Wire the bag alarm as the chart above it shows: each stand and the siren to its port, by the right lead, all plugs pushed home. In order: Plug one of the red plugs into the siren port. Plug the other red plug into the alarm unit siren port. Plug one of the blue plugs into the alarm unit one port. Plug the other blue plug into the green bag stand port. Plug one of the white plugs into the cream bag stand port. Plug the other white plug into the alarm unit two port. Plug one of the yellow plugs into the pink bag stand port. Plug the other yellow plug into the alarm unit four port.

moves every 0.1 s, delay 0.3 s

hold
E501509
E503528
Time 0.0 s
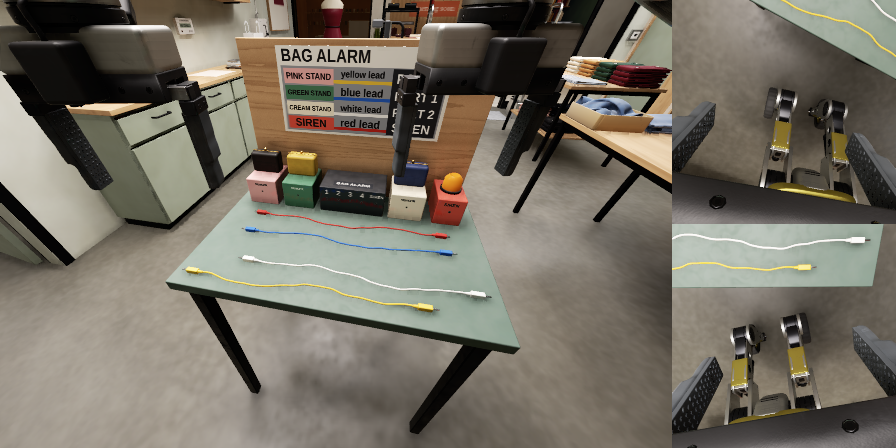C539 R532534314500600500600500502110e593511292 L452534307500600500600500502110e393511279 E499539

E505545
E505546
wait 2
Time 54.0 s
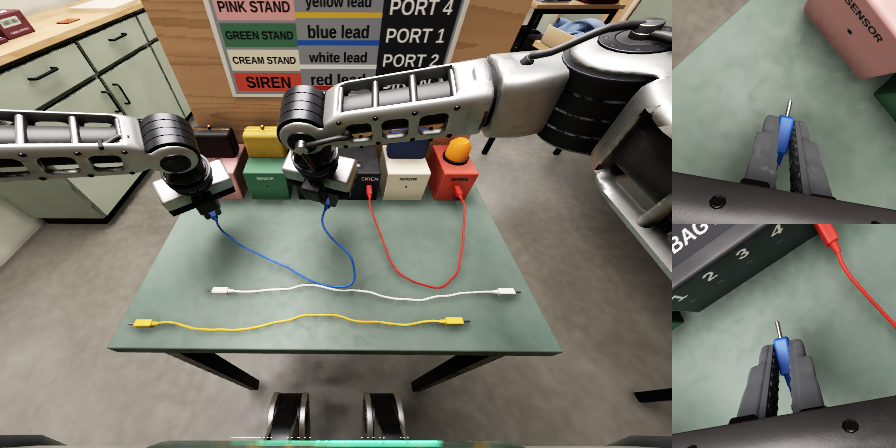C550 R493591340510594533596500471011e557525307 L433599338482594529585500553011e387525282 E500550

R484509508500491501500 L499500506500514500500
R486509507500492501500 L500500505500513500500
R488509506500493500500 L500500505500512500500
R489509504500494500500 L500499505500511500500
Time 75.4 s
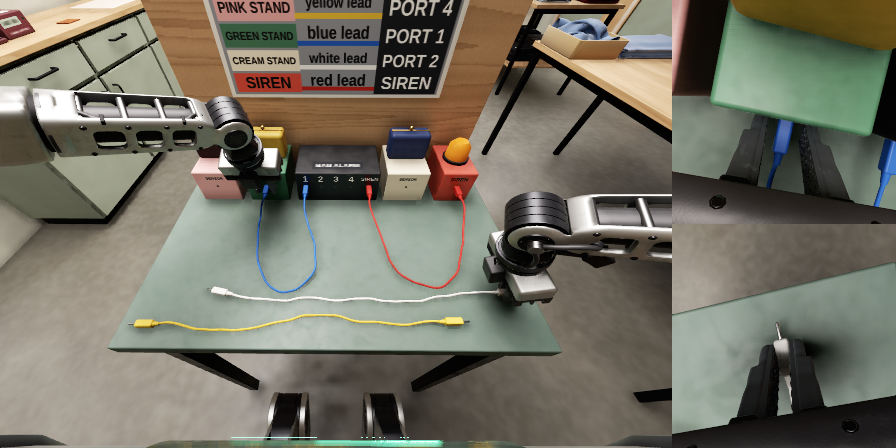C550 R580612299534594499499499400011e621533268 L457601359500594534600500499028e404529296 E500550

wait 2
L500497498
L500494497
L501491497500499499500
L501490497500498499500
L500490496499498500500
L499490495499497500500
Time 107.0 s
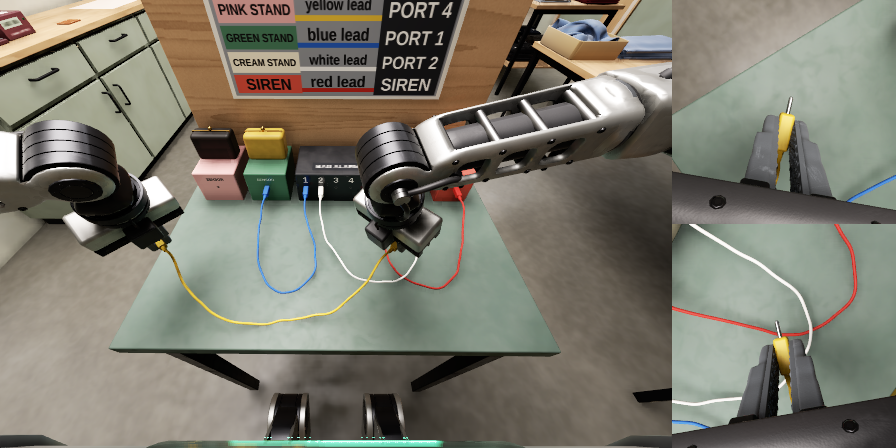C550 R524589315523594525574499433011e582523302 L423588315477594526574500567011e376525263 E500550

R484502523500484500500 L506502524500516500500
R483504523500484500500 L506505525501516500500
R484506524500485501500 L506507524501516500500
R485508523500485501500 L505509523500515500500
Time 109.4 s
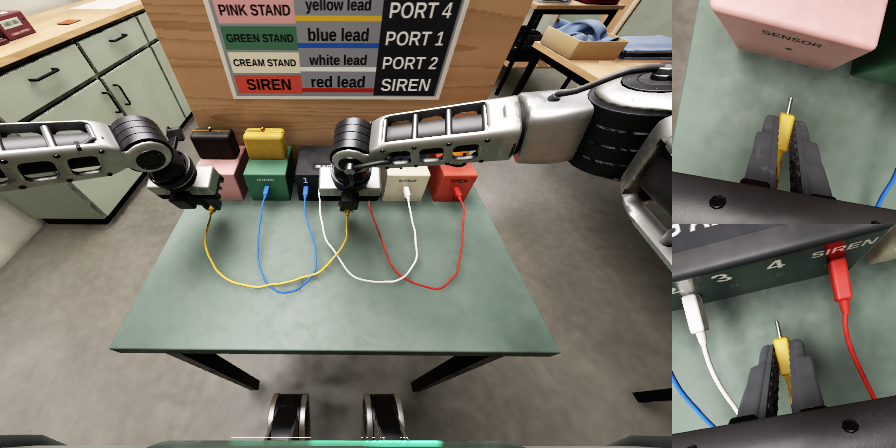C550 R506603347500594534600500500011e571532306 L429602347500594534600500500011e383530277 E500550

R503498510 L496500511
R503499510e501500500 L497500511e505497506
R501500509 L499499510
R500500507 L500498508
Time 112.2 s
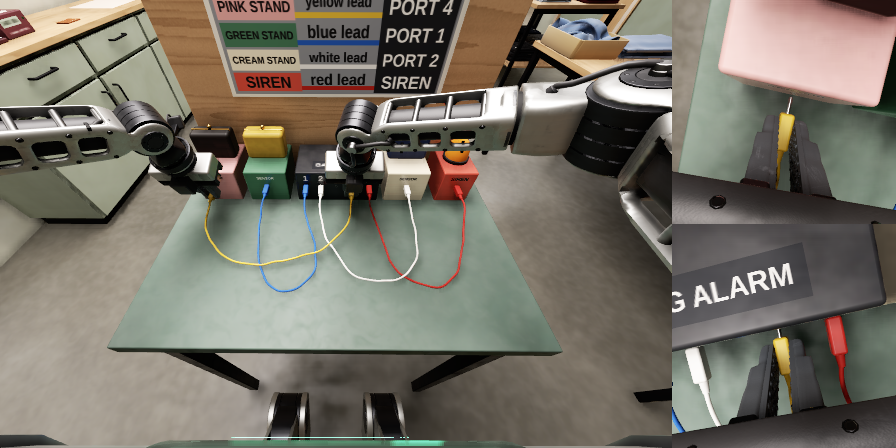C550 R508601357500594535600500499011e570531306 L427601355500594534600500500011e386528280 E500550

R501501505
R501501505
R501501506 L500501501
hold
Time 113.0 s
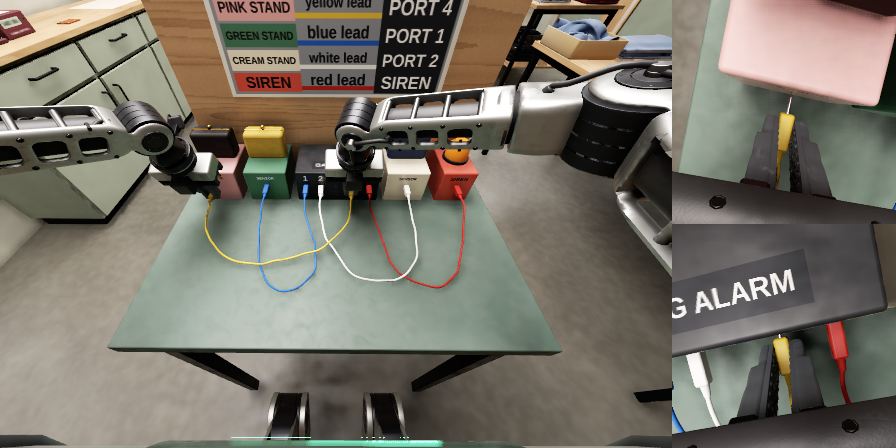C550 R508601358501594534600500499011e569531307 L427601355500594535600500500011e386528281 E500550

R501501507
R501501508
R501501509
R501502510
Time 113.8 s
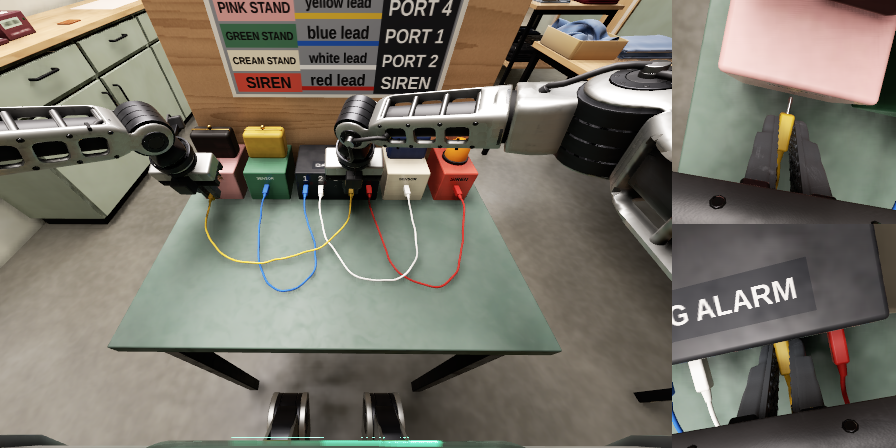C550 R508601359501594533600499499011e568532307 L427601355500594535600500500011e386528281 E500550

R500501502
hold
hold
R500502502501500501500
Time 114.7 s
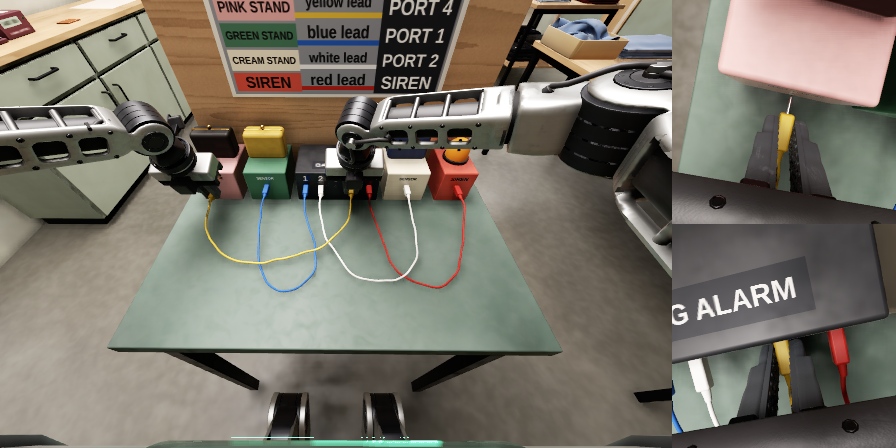C550 R508601359500594534600500499011e569531306 L427601355500594534600500500011e386528281 E500550

L500500503
L500500503
L500500502
L500500503
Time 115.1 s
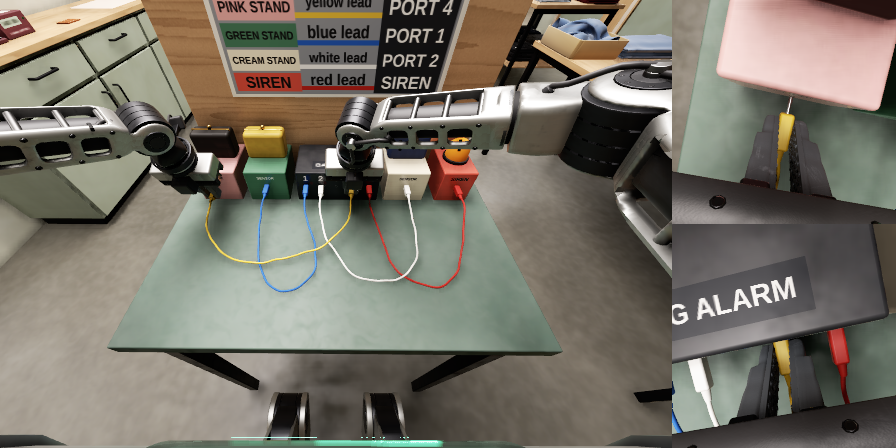C550 R508601359500594534600500499011e569531306 L427601356500594534600500500011e387528281 E500550

L500501503
L500501503
L500501503
L500501504
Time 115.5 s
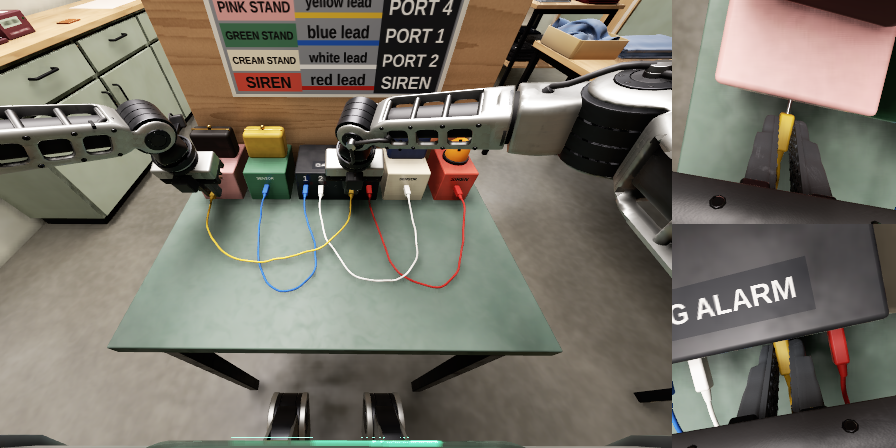C550 R508601359500594534600500499011e569531306 L427601356500594534600500500011e387528282 E500550

L500501504
L500501504
hold
L500501504
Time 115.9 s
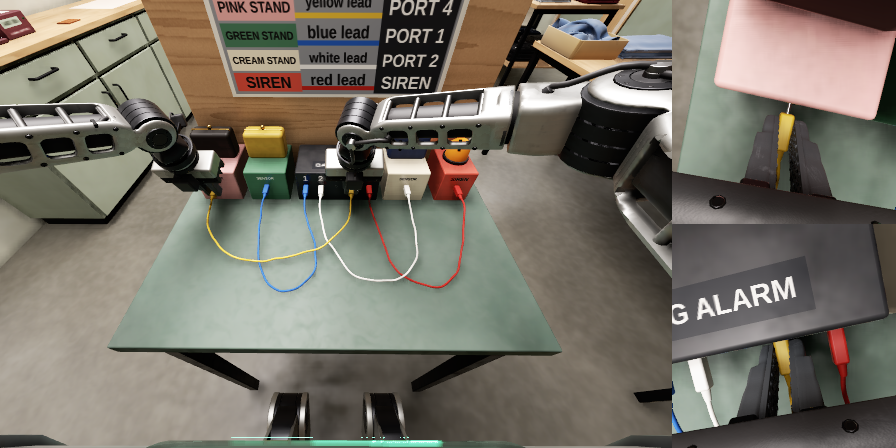C550 R508601359500594534600500499011e569531307 L427601357500594534600500500011e388528282 E500550

hold
L500501505
L500501506
L500501506
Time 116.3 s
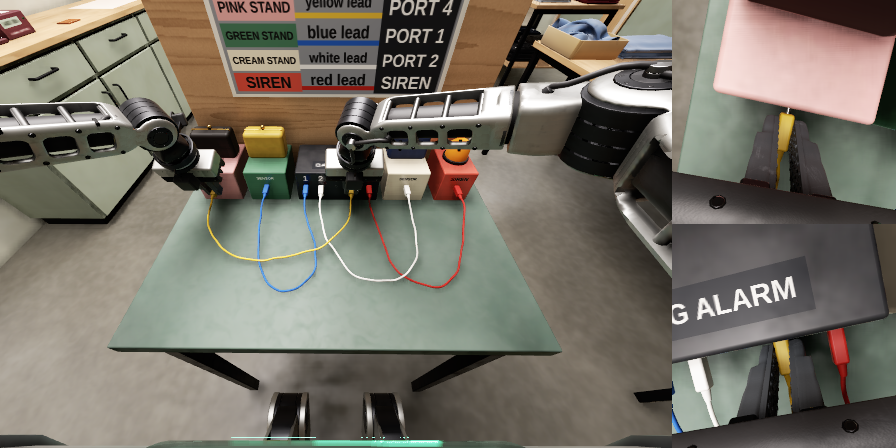C550 R508601359500594534600500499011e569531307 L427601358500594534600500500011e388528283 E500550

L500501506
L500501507
L500501507
L500501506
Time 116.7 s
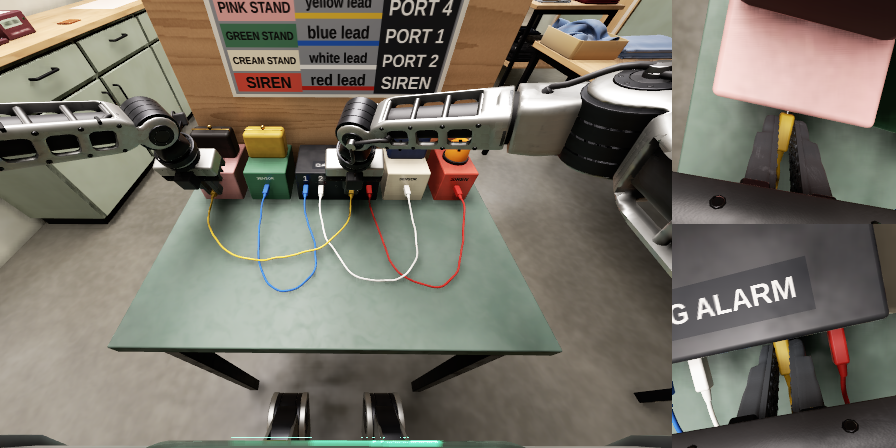C550 R508601359500594535600500499011e569531307 L427601358500594533600500500011e388528283 E500550

L500501506
L500500506
L500500507
L500500508
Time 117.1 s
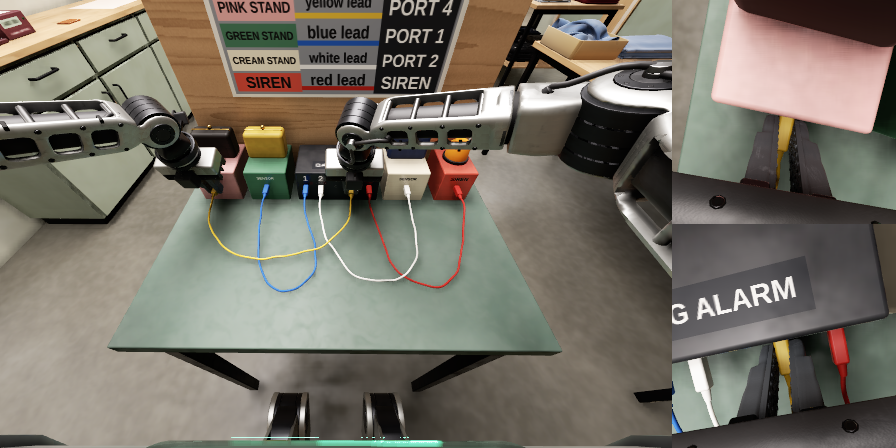C550 R508601359500594535600500499011e569531307 L427601359500594534600500500011e389529284 E500550

L500500509
L500500510
L500501511
R500501501 L500501502501500500500
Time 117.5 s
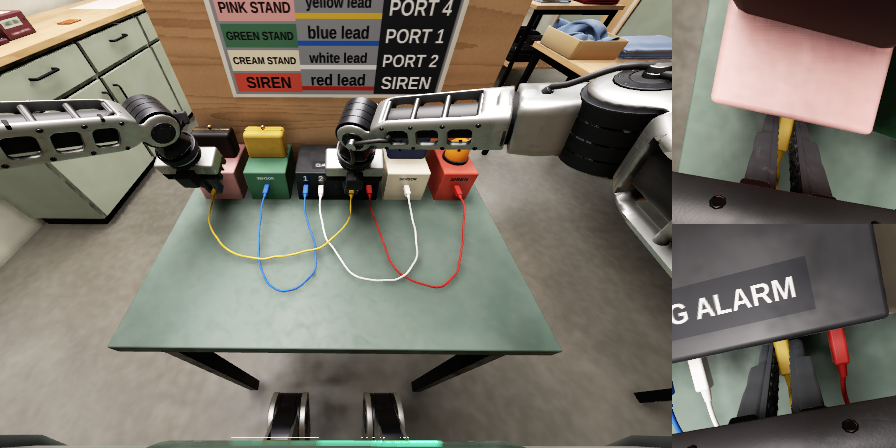C550 R508601359500594535600500499011e569532307 L427601359500594533600500499011e389529284 E500550

hold
hold
hold
hold
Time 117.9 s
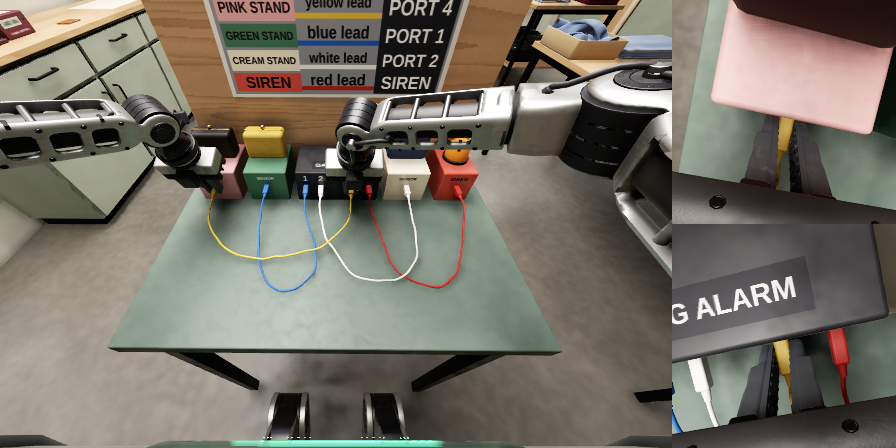C550 R508601358500594535600500499011e569531306 L427601359500594533600500500011e389529283 E500550

hold
L501501502502500500500
R500502501 L500501501
R500502500
L501500500
R500502499 L501500499
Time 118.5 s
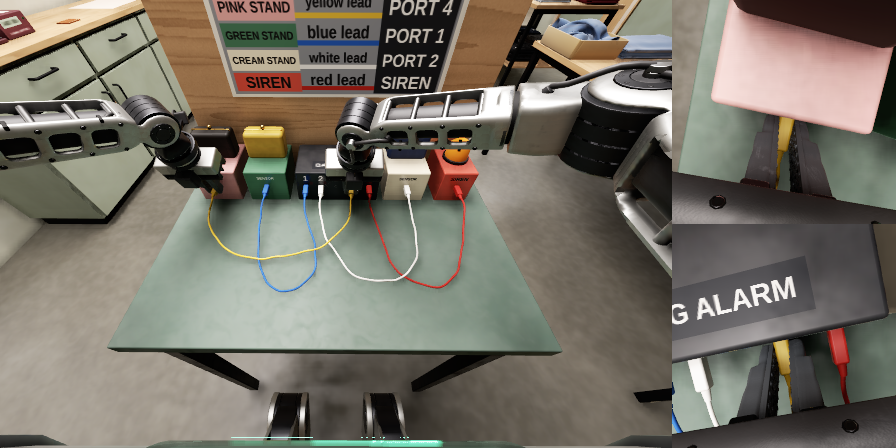C550 R508601359500594535600500499011e569531306 L427601359500594535600500500011e388529283 E500550

hold
R501502499
hold
hold
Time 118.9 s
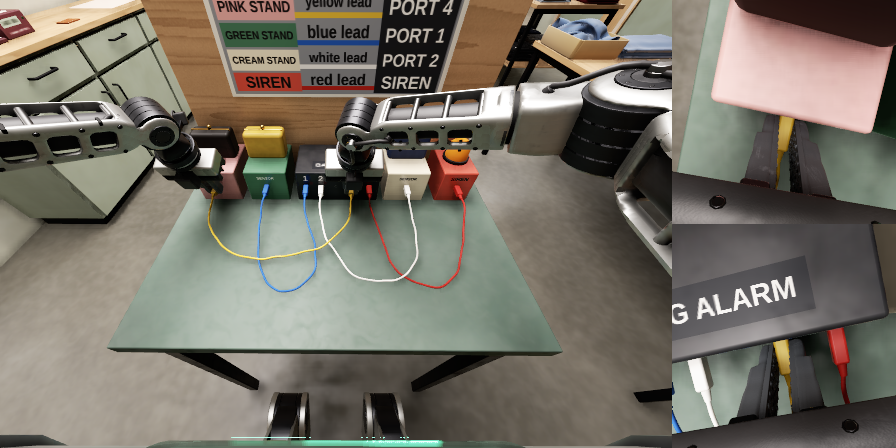C550 R508601358500594535600500499011e569531306 L427601359500594535600500500011e388529283 E500550

hold
hold
hold
hold
R500501498
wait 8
R501501497499500500514 L501500499499500500515
R501501497499500500513
R500501498
hold
hold
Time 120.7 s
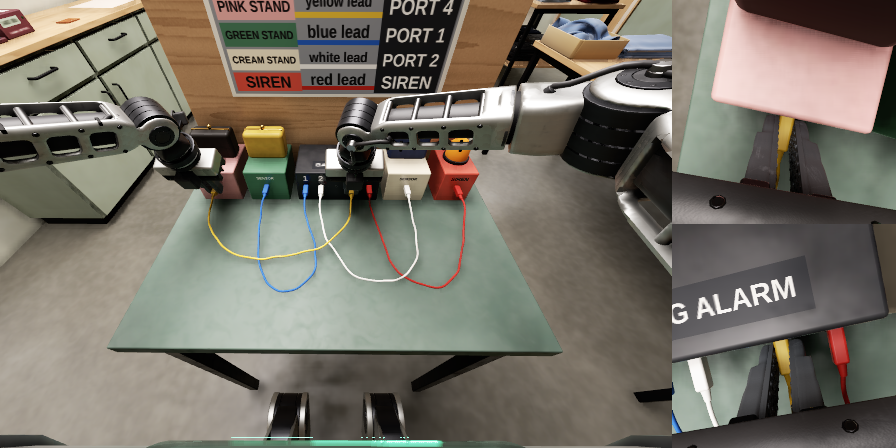C550 R508601358500594535600500499025e570531306 L428601359500594534600500500024e389529283 E500550

hold
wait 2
R499496498 L500496498
R498492496 L500491496
R499488494 L500488494
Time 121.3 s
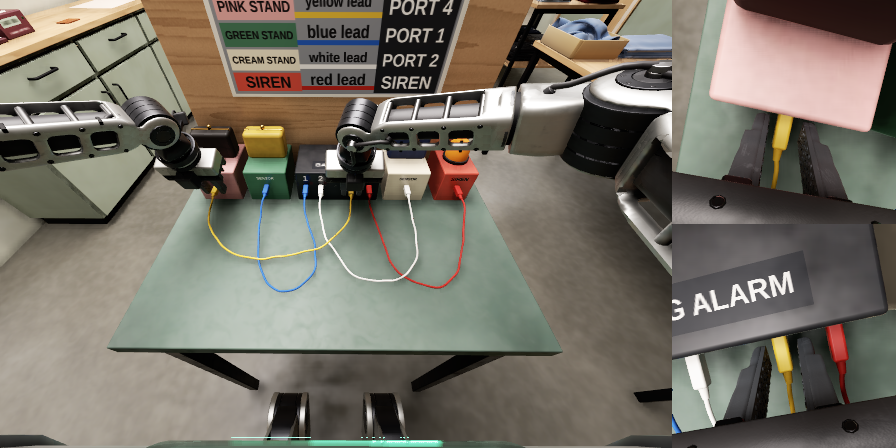C550 R508602358500594534600500499024e570531306 L428601359500594534600500500026e388529283 E500550

R500487493 L500487493500501500500
R500485491 L500485492
R502483489500500500510 L499484490500500500509
R508480487 L498483487
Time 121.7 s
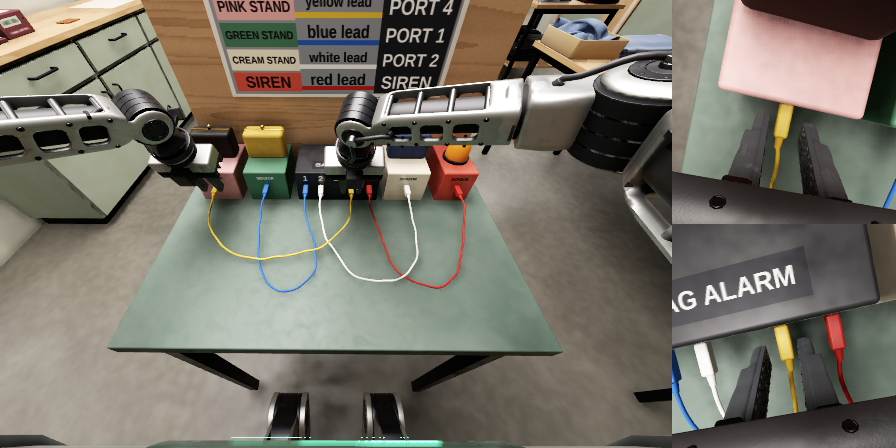C550 R508597355500594534600500499024e571529306 L428596356500594534600500499026e387527281 E500550

R516478485500500500512 L496480484500500500510
R525477483 L493478482
R532476481499500500511 L491478481500500500511
R536478480 L491479481
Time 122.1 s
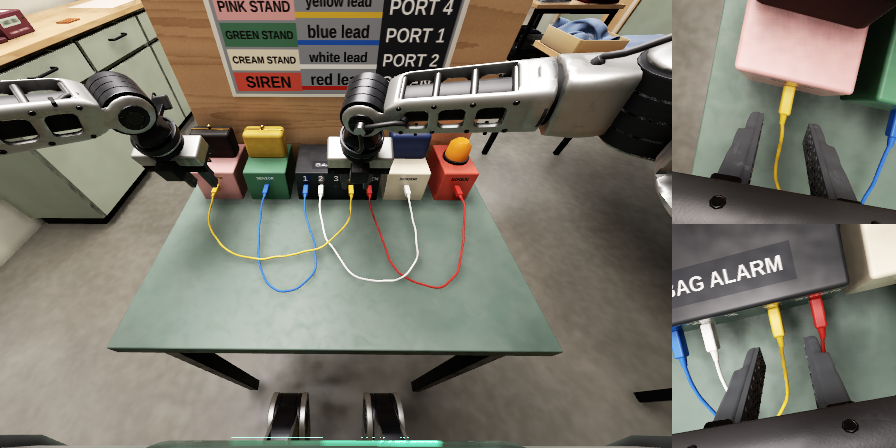C550 R511588349500594535600500499044e577523304 L427588350500594535600500499045e383525275 E500550

R538480480500500499512 L492480481500500500511
R540482480 L492481480
R541483480499500500511 L492482479499500500511e491495480
R543483481 L493483479
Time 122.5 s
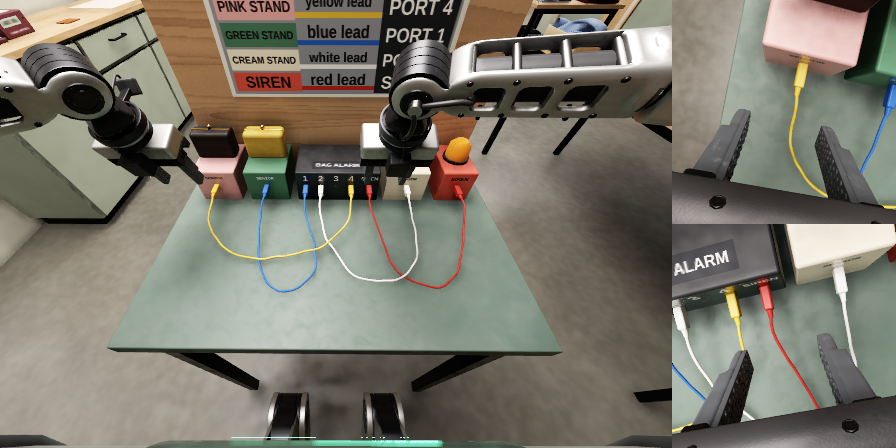C550 R527578341500594535600500499067e593518296 L423579342500594535600500499067e378523267 E500550

R545483481499500500510 L493484480499500500510
R545484482 L492486481
R544486483500500499509 L492488482500500500509
R543489483 L493489483
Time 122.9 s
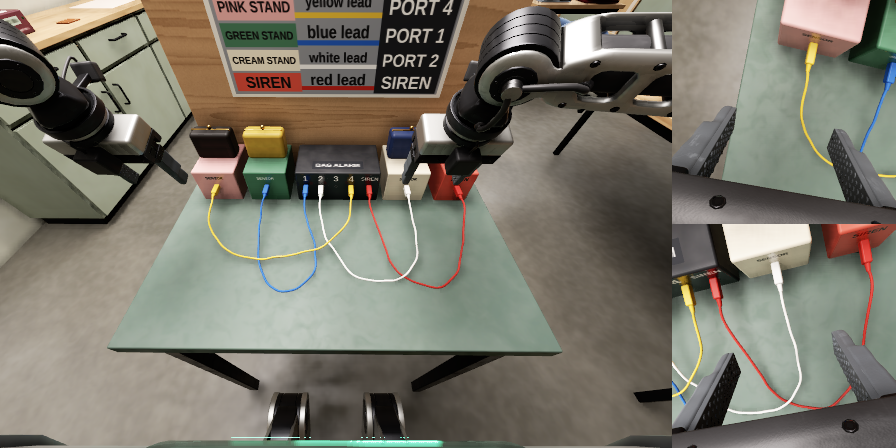C550 R546571332500594534600500499088e610517281 L419571333500594534600500499088e374522258 E500550

R542490484500500500508 L493490484500500500508
R540492485 L493492486
R537494485499500500505 L493492488500500500505
R534495487 L494494489
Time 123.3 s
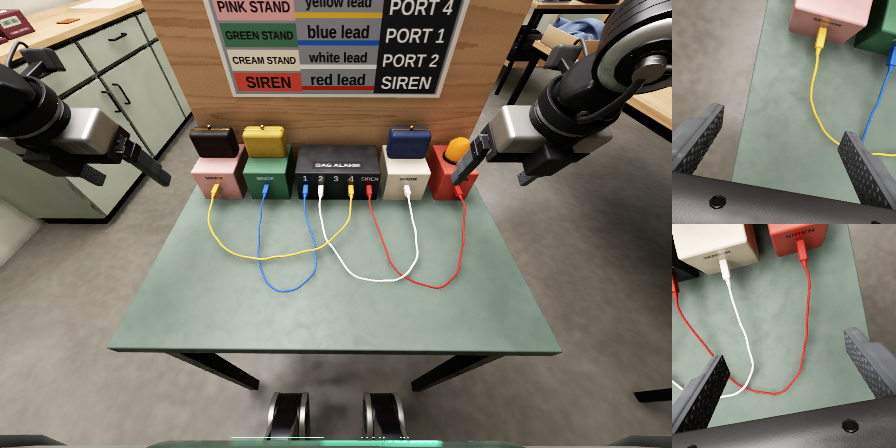C550 R565565325500594535600500500105e623520263 L416566325500594535600500499105e371524250 E500550

R528496490 L496496491
R516498495 L498498495
hold
R501500500
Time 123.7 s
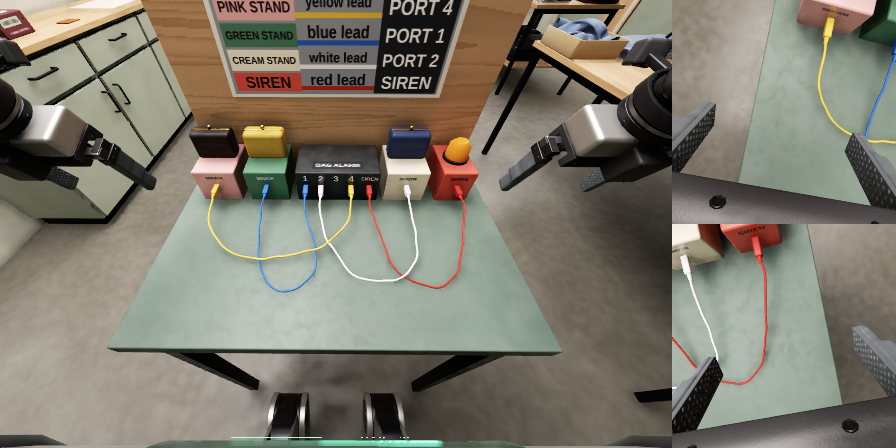C550 R580563319499594534600501500110e628525248 L414563320500594535600500499110e370525245 E500550

L500500500
R500500500
hold
hold
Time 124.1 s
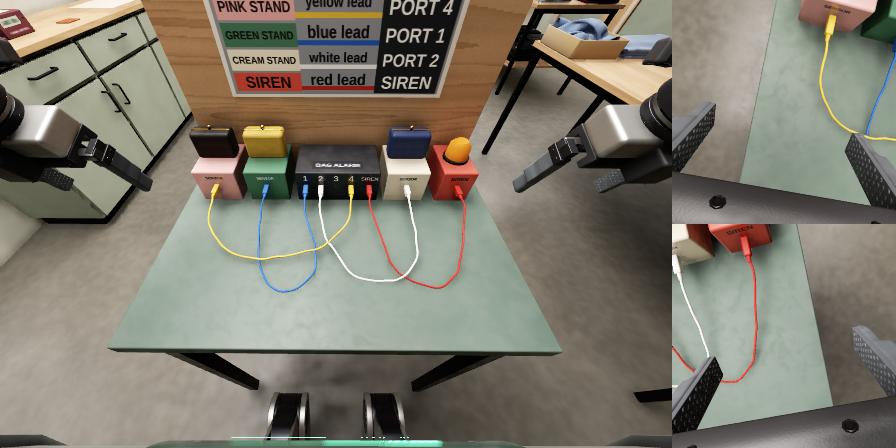C550 R581562318500594534600500500110e628525247 L414563319500594535600500499110e370525244 E500550

hold
hold
hold
hold
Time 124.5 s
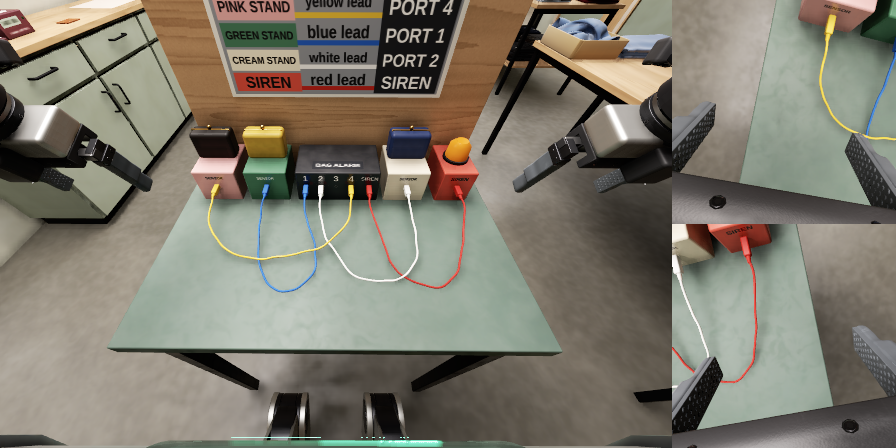C550 R581562319500594534600500500110e628525247 L414563319500594535600500499110e370525244 E500550

hold
hold
hold
hold
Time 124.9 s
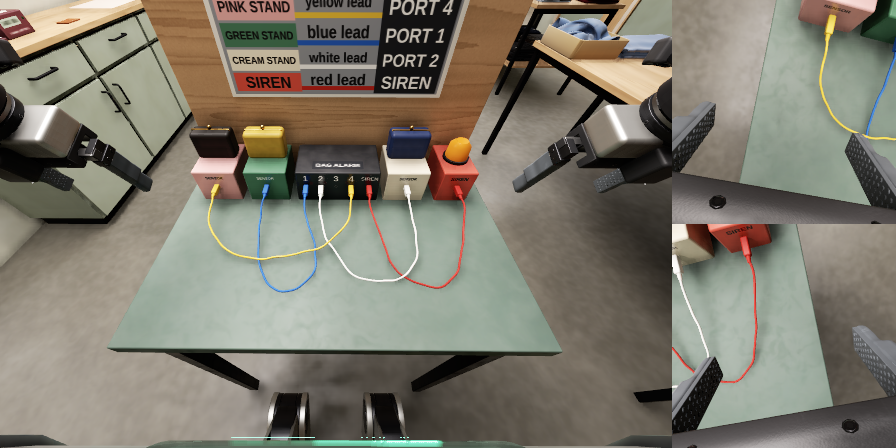C550 R581562319500594534600500500110e628525247 L414563319500594535600500499110e370525244 E500550

done
